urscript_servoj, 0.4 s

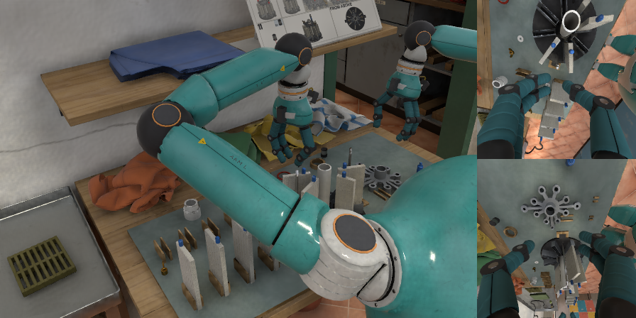R joints 98 94 -48 117 118 -90 -127, 428 -251 188, 0 26 -97, -100 0 0, 69, tips 0 -44 146, 12 42 147, -12 43 146. L joints 135 61 -72 112 -62 97 -81, 404 80 238, 1 0 -100, -97 -24 -1, 17, tips 0 18 145, 12 -17 146, -12 -17 147. Torso joints 380. Base. Camera -257 574 753, 74 -41 -53, -51 -86 -6
servoj([1.7157, 1.6329, -0.8436, 2.0373, 2.0522, -1.5738, -2.2247]) # right
rq_move(115) # right
set_thumb([0.000, -0.044, 0.146]) # right
set_index([0.012, 0.042, 0.147]) # right
set_middle([-0.012, 0.043, 0.146]) # right
servoj([2.3595, 1.0575, -1.2561, 1.9624, -1.0898, 1.6925, -1.4212]) # left
rq_move(220) # left
set_thumb([0.000, 0.018, 0.145]) # left
set_index([0.012, -0.017, 0.146]) # left
set_middle([-0.012, -0.017, 0.147]) # left
set_torso([0.380])
set_base([0.000, 0.000, 0.0000])

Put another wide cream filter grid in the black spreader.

rq_move(114) # right
set_index([0.012, 0.043, 0.147]) # right
servoj([2.3920, 1.1364, -1.3008, 2.0226, -1.0491, 1.6667, -1.1581]) # left
rq_move(219) # left
set_middle([-0.012, -0.017, 0.146]) # left
